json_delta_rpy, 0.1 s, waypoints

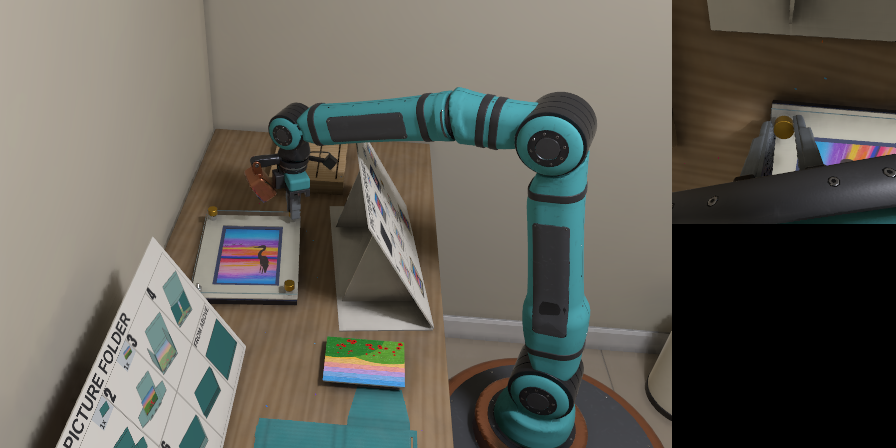R 664 241 53, 0 0 -100, -93 36 0, 22. Base. Camera -342 1015 1001, 59 -53 -61, -65 -76 4

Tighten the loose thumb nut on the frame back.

{"arm": {"position": {"x": -0.3, "y": 0.2, "z": -0.4}, "rotation": {"roll": 0.0, "pitch": 0.1, "yaw": 3.5}, "grip": 0.12}, "base": {"forward": 0.1, "left": -0.1, "turn_left": 0.0}}
